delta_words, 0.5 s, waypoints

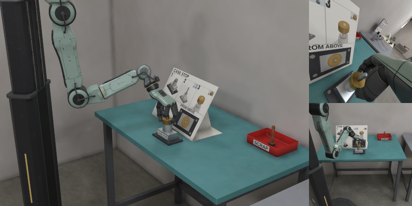R 58 799 1880, 1 100 0, 82 -1 -58, 40, tips 11 26 148, 32 88 150, 8 84 149, -13 52 67. Base. Camera 907, 0 35 94, 100 1 0

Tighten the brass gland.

R right 2 up 1 away 5 cw 8 close 17t522530492i497482496m500490497r500500500
